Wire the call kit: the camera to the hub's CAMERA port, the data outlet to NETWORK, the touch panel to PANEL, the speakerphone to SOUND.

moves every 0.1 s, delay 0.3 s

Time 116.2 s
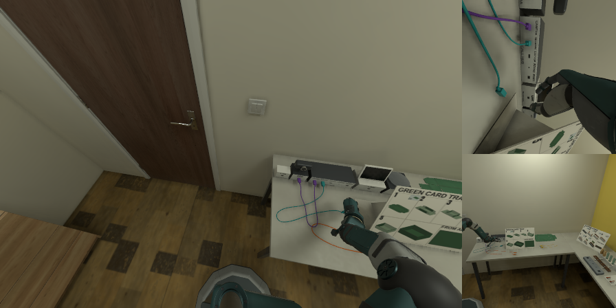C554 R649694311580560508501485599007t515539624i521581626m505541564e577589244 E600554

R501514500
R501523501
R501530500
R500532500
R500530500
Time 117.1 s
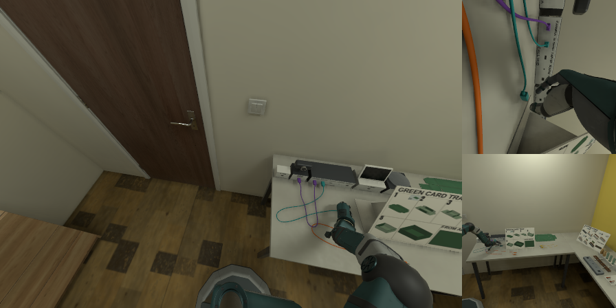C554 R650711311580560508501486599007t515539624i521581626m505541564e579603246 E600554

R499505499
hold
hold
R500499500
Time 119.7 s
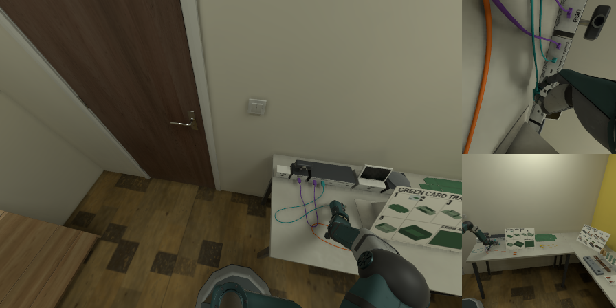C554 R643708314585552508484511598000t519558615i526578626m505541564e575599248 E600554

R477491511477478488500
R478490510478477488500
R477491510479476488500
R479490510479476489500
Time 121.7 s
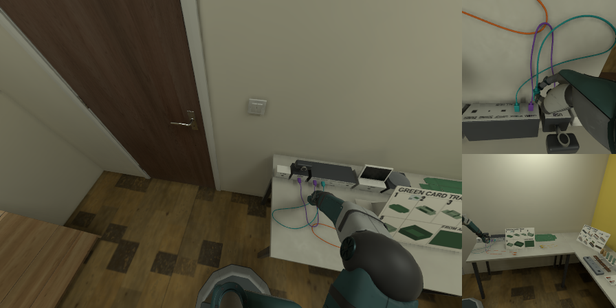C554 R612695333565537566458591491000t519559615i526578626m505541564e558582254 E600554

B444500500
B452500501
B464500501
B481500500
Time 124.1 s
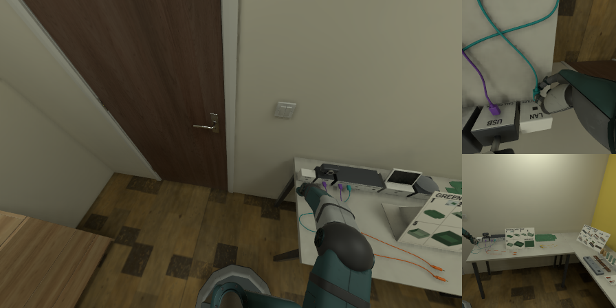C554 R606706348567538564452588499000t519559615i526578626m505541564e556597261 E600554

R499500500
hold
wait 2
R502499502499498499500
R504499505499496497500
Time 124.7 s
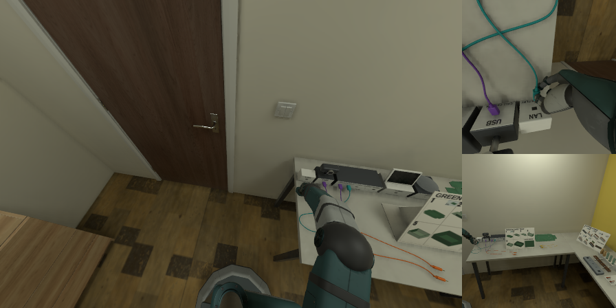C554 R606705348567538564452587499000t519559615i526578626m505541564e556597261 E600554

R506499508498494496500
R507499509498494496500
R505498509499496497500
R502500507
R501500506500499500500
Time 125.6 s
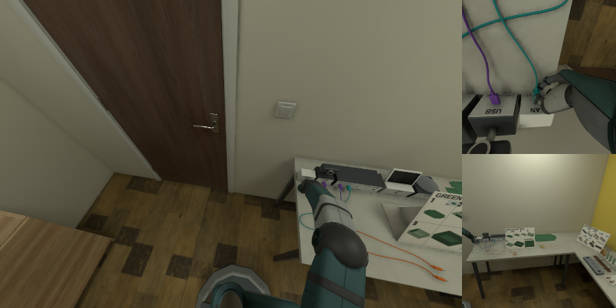C554 R608705353563536569457590493000t519559615i526578626m505541564e557601261 E600554

R500499505
hold
hold
R501499503
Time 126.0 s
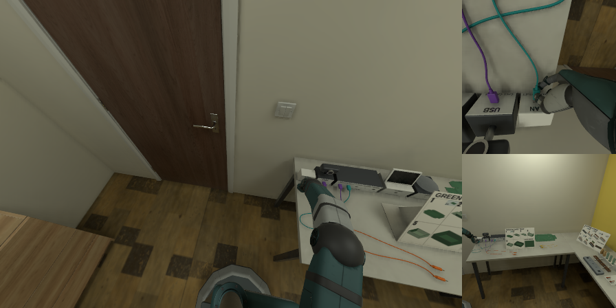C554 R608705354563536569457590492000t521560614i526579626m505541564e556603262 E600554

hold
hold
R500499503501499499500
R499498504
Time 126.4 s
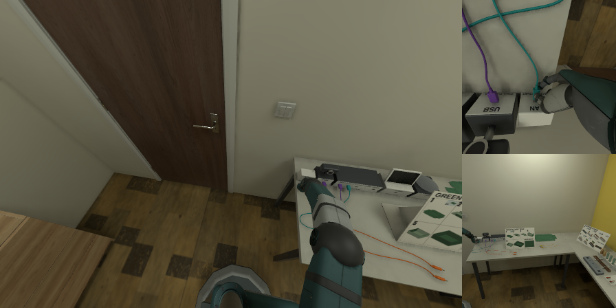C554 R608705355563537569457590492000t522560614i527579626m505541564e556603262 E600554

R499498505
R500498506
R500499505
R500499504
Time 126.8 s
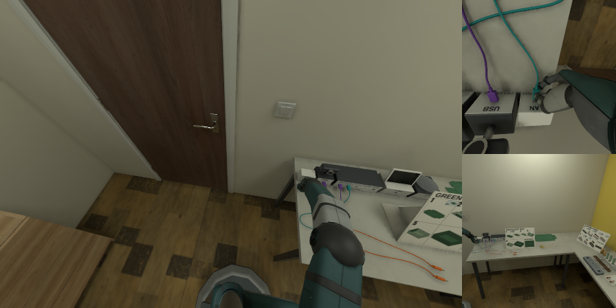C554 R608705355562536569457590492000t522560614i527579626m505541564e556603262 E600554

hold
hold
Rt494482508i500502500
Rt492482508i500504500
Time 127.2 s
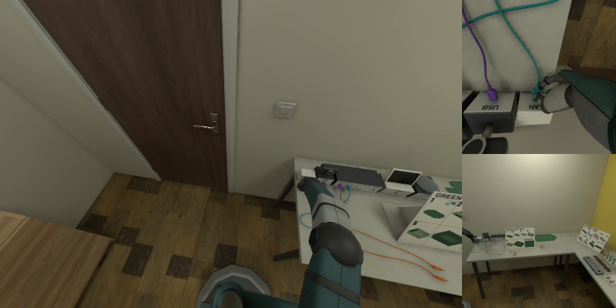C554 R608705356562536569457590492000t522560614i527579626m505541564e556604262 E600554

Rt491482508
R500499500500500500500t497489504
R500498501t499491504i500499500
Rt501493503i500498500
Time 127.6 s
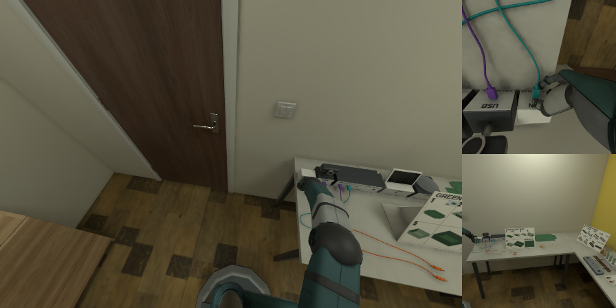C554 R608705356562536570457590492000t517548620i527582626m505541564e556604262 E600554

Rt502496501
Rt501499499
Rt499498499i500499500
Rt498501499
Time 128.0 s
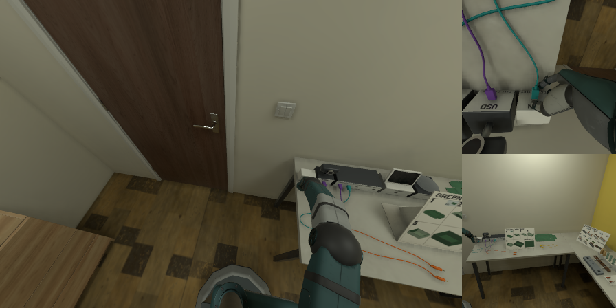C554 R607705356562536570457590492002t518544623i527582626m505541564e556604262 E600554

Rt497505498i500498500
Rt498508496
Rt500510496i500497500
R500500499t501504499
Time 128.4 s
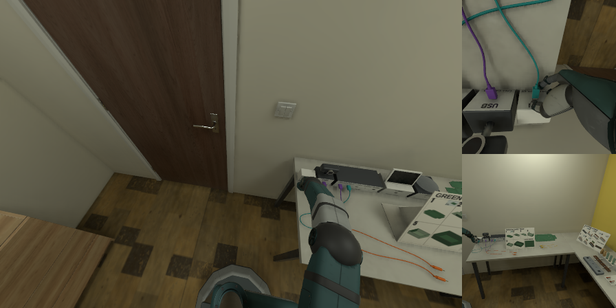C554 R608705356562536570457590492002t519544621i527581626m505541564e556604262 E600554

R500500496t501498502i500497500
R499501492501499499500t500494503
R499501489502499498500t500494503i499498500
R499502487502498497500i499499500
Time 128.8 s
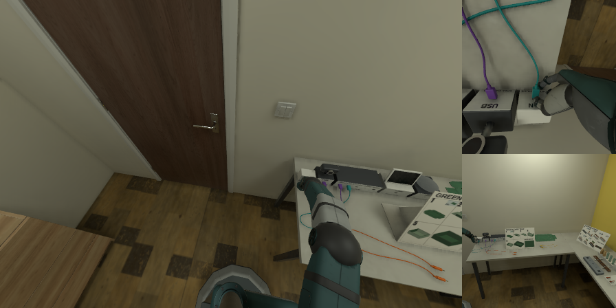C554 R608705356562536570457590492000t518553618i527580626m505541564e556604262 E600554

R499502487i499501500
R499502490501499498500t500498501i499502500
R499501494t499496502i497502500
Rt498495503i497502500
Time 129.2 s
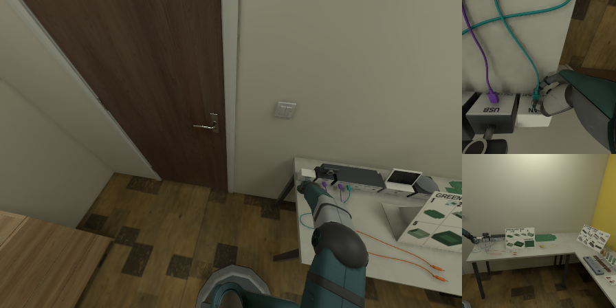C554 R607706352562532572460592493000t518547621i526579626m505541564e556601261 E600554

Rt498495502i497501500
hold
Rt502513495i498493500
Rt503516493i500495501
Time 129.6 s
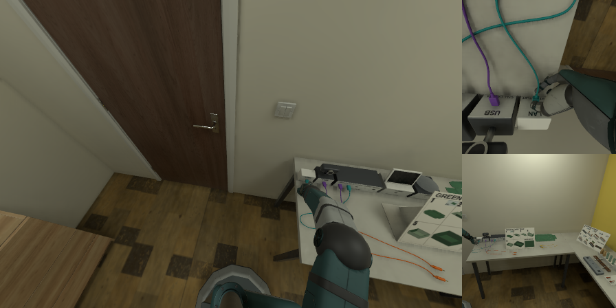C554 R607706350562531572461592494004t516541624i523581626m505541564e557599261 E600554

Ri501490499
Rt501507496i501490499
Rt501507495i501490498
Rt502509494i500490498
Rt502510493i500490498
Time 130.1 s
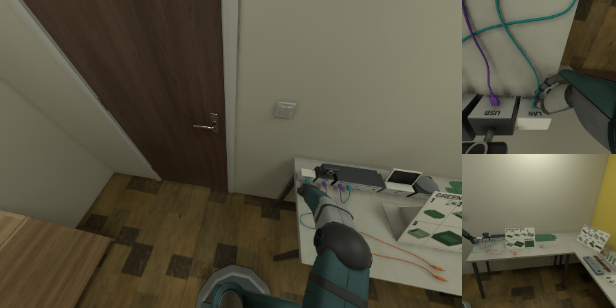C554 R607706350562531572461592494000t518554618i522575626m505541564e557599261 E600554

Rt502511493i499490498
Rt502511494
Rt501508497
hold
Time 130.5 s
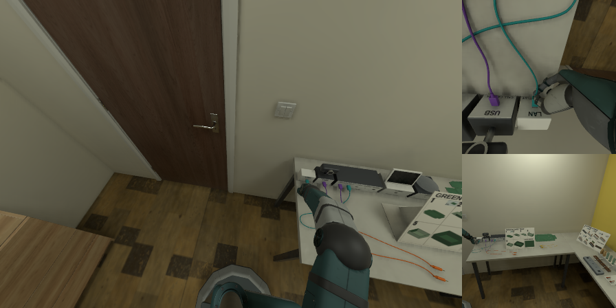C554 R607706350562531572461592494000t519557616i524572626m505541564e557599261 E600554

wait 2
R501501502
R502501503500499499500
R502501505t500499500
R501501507t499497500
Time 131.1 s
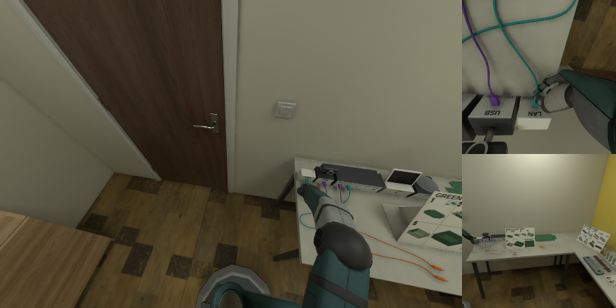C554 R607706350562531572461592494000t519558617i524572626m505541564e557599261 E600554

R501500509t499496501
R502500510t498497500
R503500511t498499500
R503500511t498502500
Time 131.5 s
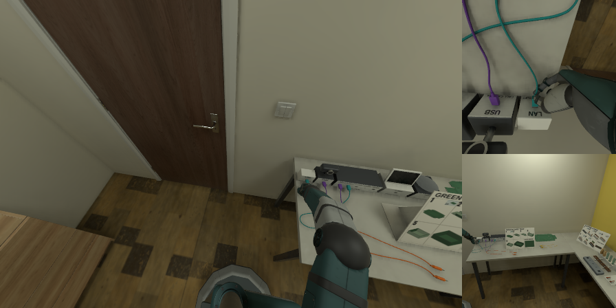C554 R607706351561531573462592493000t519556617i525572626m505541564e557600262 E600554

hold
hold
hold
R502499506t499501500
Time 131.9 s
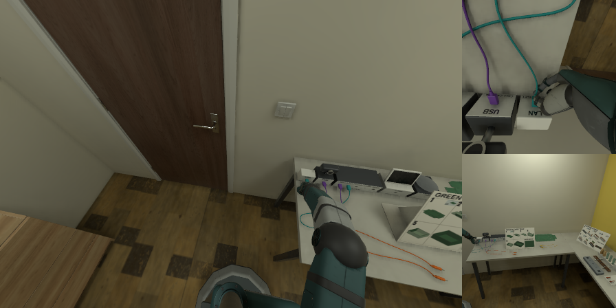C554 R607707352561532573461592492000t519555616i525571625m505541564e557601262 E600554

R501499504
hold
hold
R502499504
Rt498502499
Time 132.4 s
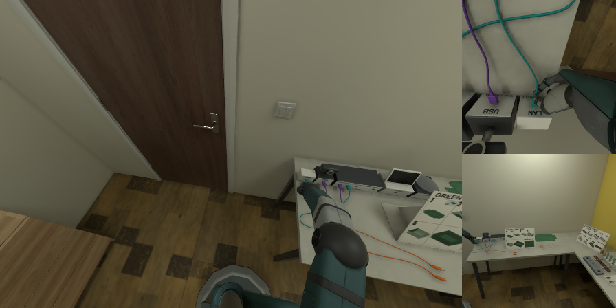C554 R607706352561531573462592493000t519556617i525571625m505541564e557601262 E600554

Rt496489505i501507500
Rt494481507i500508500
Ri500509500
Rt497486505i500509500
Rt501497501i499505500
Rt502502500i498501500
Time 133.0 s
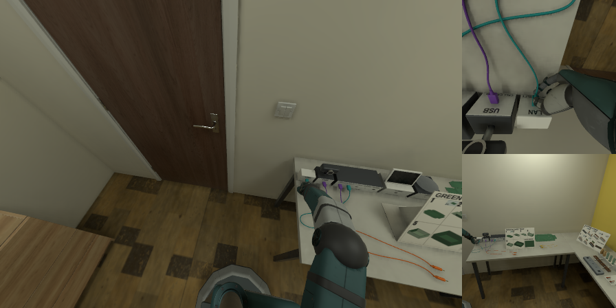C554 R607706352561531573462592493000t516548621i525577625m505541564e557601262 E600554

Ri497498500
hold
hold
hold
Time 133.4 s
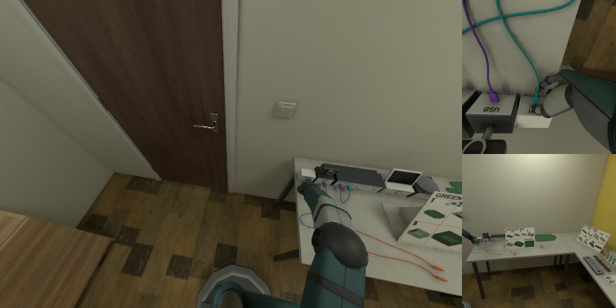C554 R607706353561530573462592493010t515537625i524584625m505541564e557601261 E600554

R496500495500500500500
R491499490
R487497485500499500500
R485494482
R489481484
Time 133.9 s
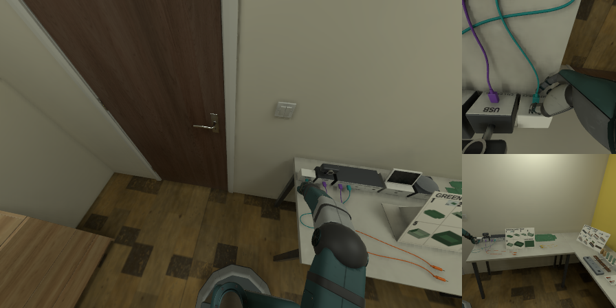C554 R607706352561531573462592493007t515539624i522582625m505541564e556600261 E600554

R493468488
R496463492
R497469495
R499482497
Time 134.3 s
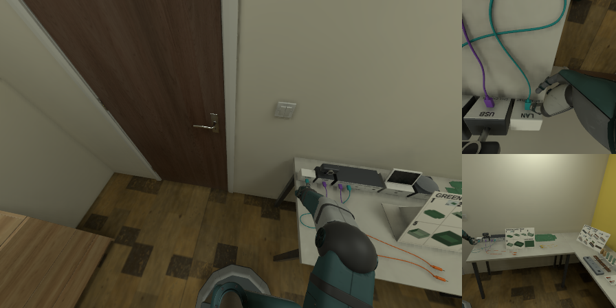C554 R602703345561530574462592493007t515539624i522582625m505541564e555591260 E600554

hold
hold
hold
R500499500t500488500i499490500m500496515
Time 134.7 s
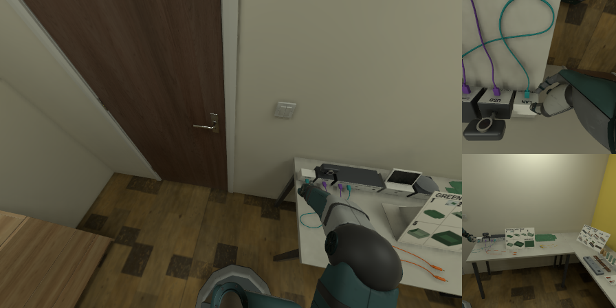C554 R600691343560530574462592493007t515539624i522582626m505541564e553581256 E600554

Rt500472500i499502500m500520552
Rt500465501i500515500m499550557
R500500500t500462499i500529498m499563540
Rt500474498
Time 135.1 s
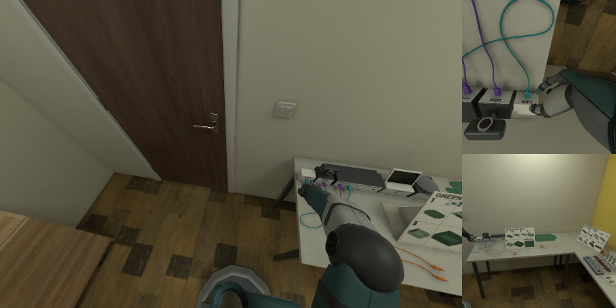C554 R600690343561531573462592493009t515533625i521577626m505537574e553580256 E600554

Ri500511498m500520501
Rt500494498m500511499
hold
Rm500504500
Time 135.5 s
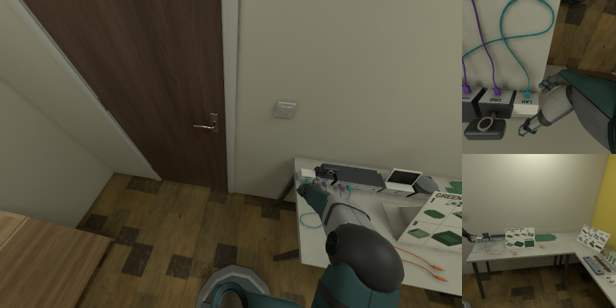C554 R600691343561531573462592493094t515492624i521605624m504598626e553580256 E600554

Rt500499500
hold
hold
hold
R494495500500504504500t500506502i500495502m500496500
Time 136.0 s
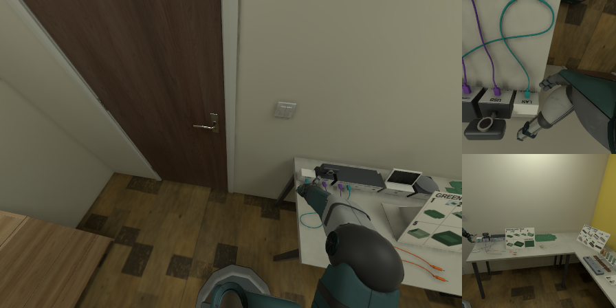C554 R600691343561531573462592493096t515488623i521606624m504606625e553580256 E600554

R486489501500510509500t500517502i500483502m500488500
R476480502501516515500t500515501i500484501m500488500
R469476502500522519500t500510500m500488500
R467473503499525521500t500507499i500492499m500488500
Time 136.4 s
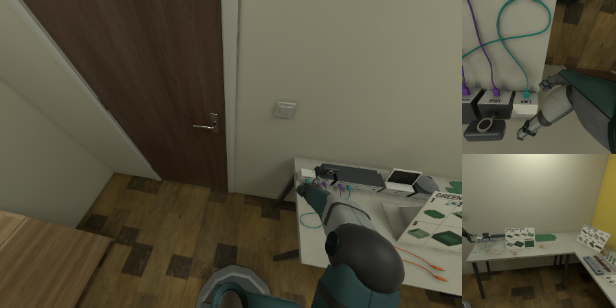C554 R599689343562533571458591495096t515491624i521603625m504604625e552580256 E600554

R467472505499526521500t500510500i500496500m500488500
R467472505498527520500t500504500i500495500m500495500
R467474503497527519500t500504500i500495500m500495500
R467474504497528518500i500498500m500499500
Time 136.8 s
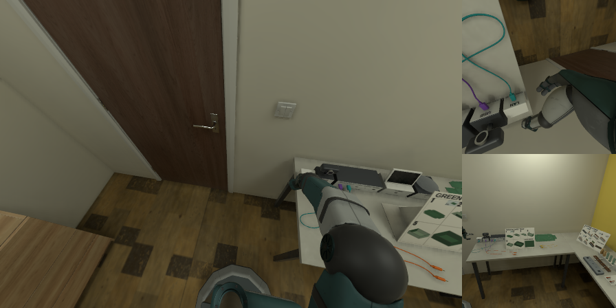C554 R587680343570551551437577511065t515506625i521586625m504587625e546573255 E600554

R468475505496528516500t501515498i500491499m500494499
R469475504495529515500t500504500i500496500m500498500
R469476503495529514500t501516498i500488499m500493499
R470476503495530513500t499494500i500504500m500501500
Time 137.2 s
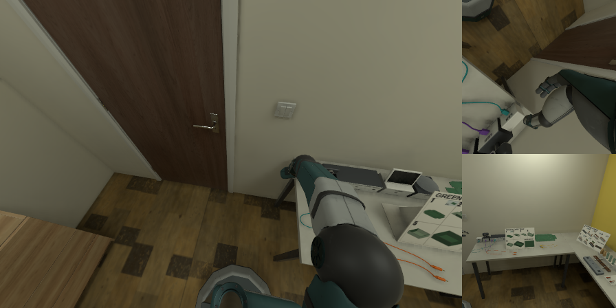C554 R574670344568570521428560536054t515512625i521581625m504582625e540568253 E600554

R470476504494530512500
R471476504494531511500t499490501
R471477504494531510500
R471477503494531509500
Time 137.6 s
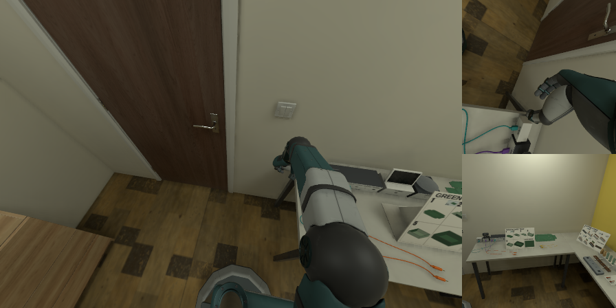C554 R560660344553584486440549563046t515518624i521578625m504579625e535568255 E600554

R471478503493531508500
R472478503493532507500
R473478503493532506500
R473478501492532504500
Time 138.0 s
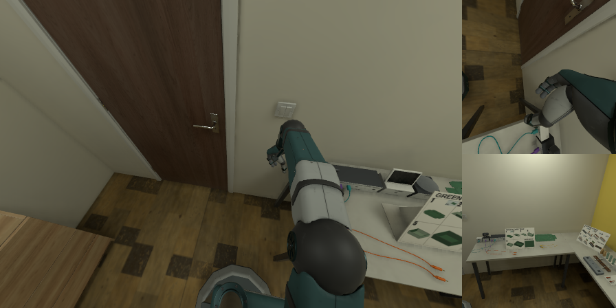C554 R549651344533587462461549578052t515513625i521580625m504580625e532570257 E600554

R473479500492530503500
R478483500494525502500
R484487499495518501500
R492492499497510500500
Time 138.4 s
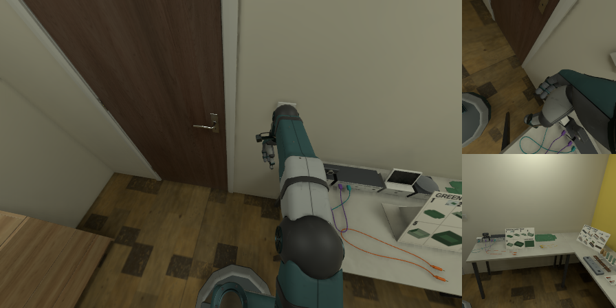C554 R537642344505583444495556583052t515513625i521581625m504580625e529575260 E600554

R497497499499504500500
hold
hold
R500500500
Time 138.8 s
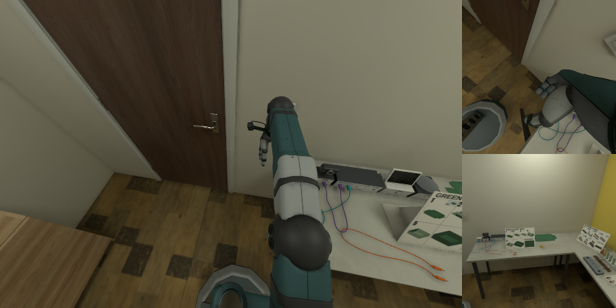C554 R531637344491580440512560579052t515513625i521581625m504580625e527579262 E600554

B503500500
B507500500
B513500500
B518500500
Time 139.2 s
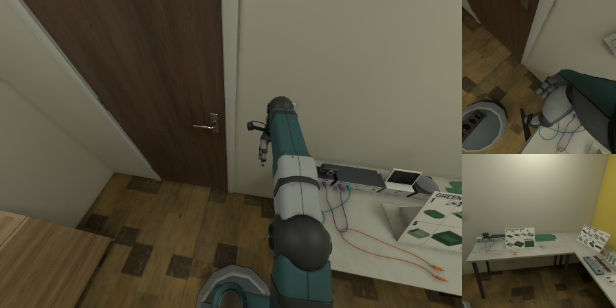C554 R530638344491580441512560579052t515513625i521581625m504580625e527579262 E600554

B524500500
B529500499
B534500499
B539500499
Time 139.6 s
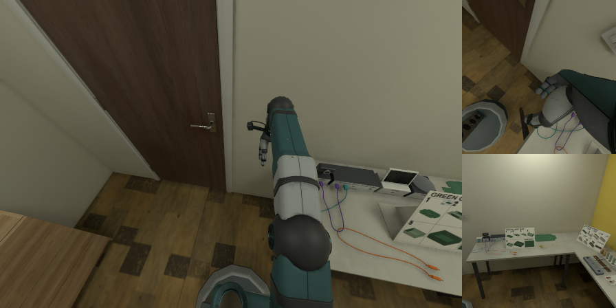C554 R531638344491580440512560579052t515513625i521581625m504580625e526579263 E600554

B544500500
B548500500
B553500500
B557500499
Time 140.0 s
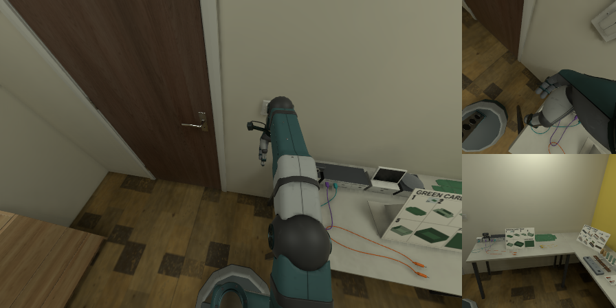C554 R531638344491580440512560579052t515513625i521581625m504580625e525579263 E600554

B561500499
B564500499
B567500500
B570500500
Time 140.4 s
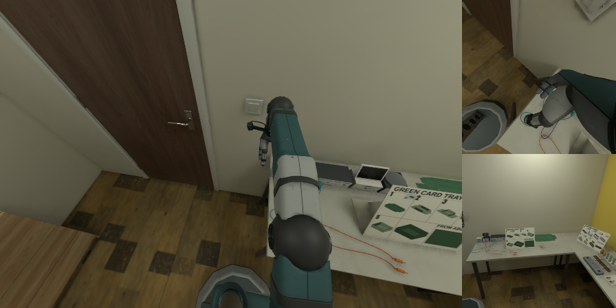C554 R531638344491580440512560579052t515513625i521581625m504580625e527579262 E600554

B572500500
B574500499
B577500499
B578500500
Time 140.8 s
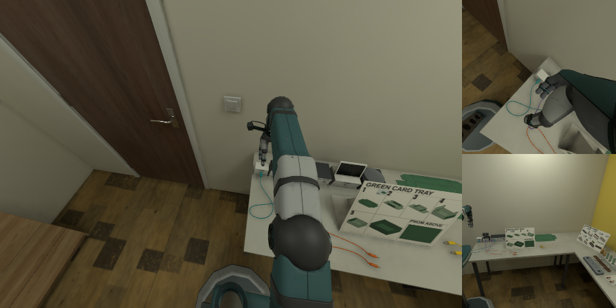C554 R530638344491580440512560579052t515513625i521581625m504580625e524579263 E600554

B579500500
B579500500
B579500499
B579500499
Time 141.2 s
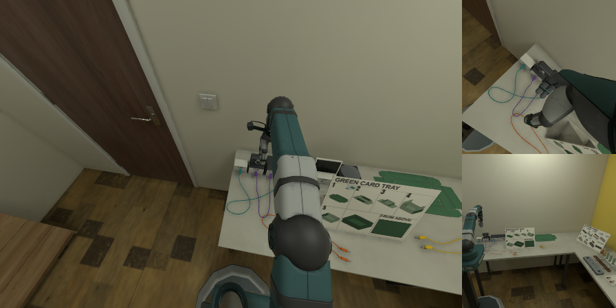C554 R530638344491580441512560579052t515513625i521581625m504580625e523579263 E600554

B578500499
B577500500
B577500500
B575500500
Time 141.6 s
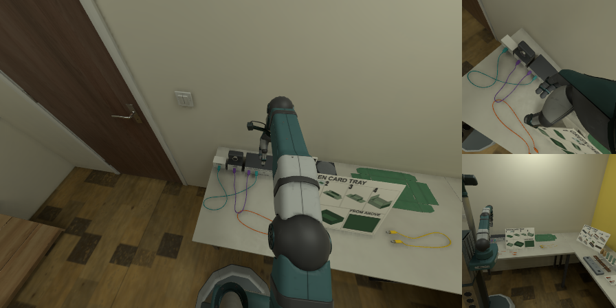C554 R530638344491580441512560579052t515513625i521581625m504580625e523579263 E600554

B573500499
B570500499
B567500499
B564500500
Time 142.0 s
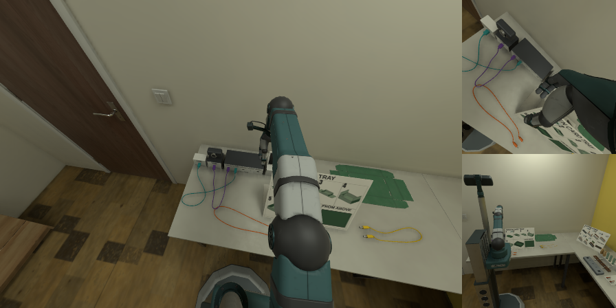C554 R530638344491580441512560579052t515513625i521581625m504580625e523579263 E600554

B561500500
B557500500
B553500500
B549500500
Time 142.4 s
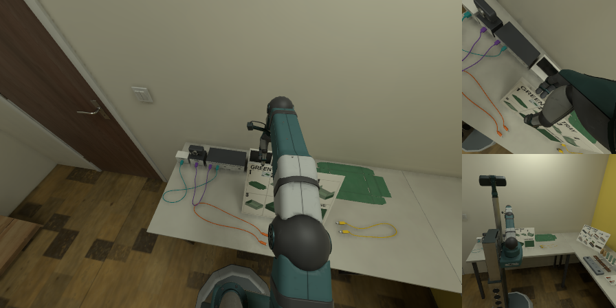C554 R530638344491580441512560579052t515513625i521581625m504580625e524579263 E600554

B544500499
B540500499
B535500500
B530500500
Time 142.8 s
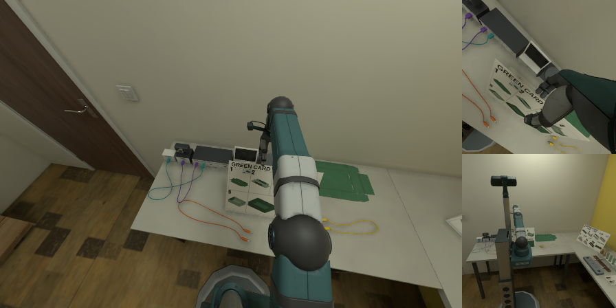C554 R530638344491580441512560579052t515513625i521581625m504580625e527579262 E600554

B524500500
B519500500
B514500500
B508500500
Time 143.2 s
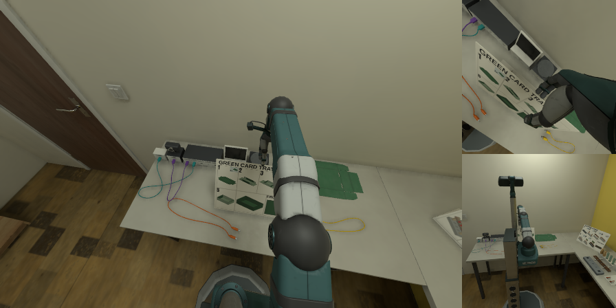C554 R530638344491580441512560579052t515513625i521581625m504580625e526579263 E600554

hold
hold
hold
hold
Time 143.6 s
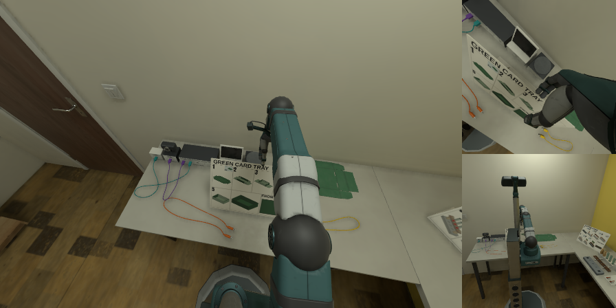C554 R530638344491580441512560579052t515513625i521581625m504580625e527579262 E600554

R500505503
R498510506
R497518511
R496523513
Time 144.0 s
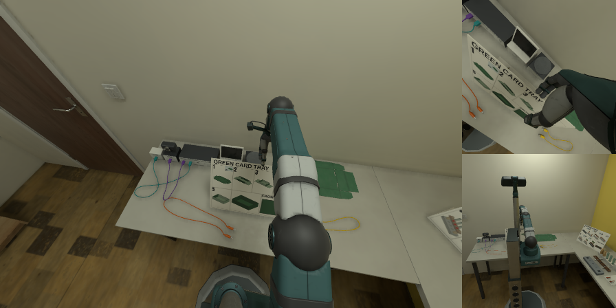C554 R530638344491580441512560579052t515513625i521581625m504580625e527579262 E600554

R496526511
R497525506
R498523500
R498521495500500500500
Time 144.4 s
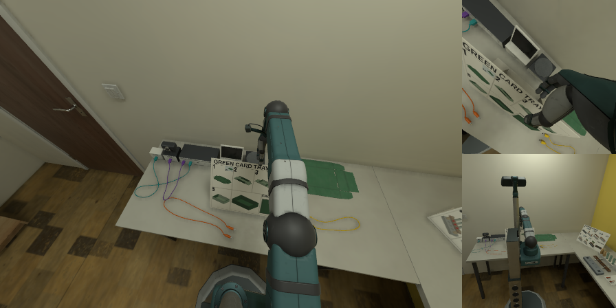C554 R529645348491580440512560579052t515513625i521581625m504580625e527589266 E600554

R498517494
R499512495
R499506497
hold
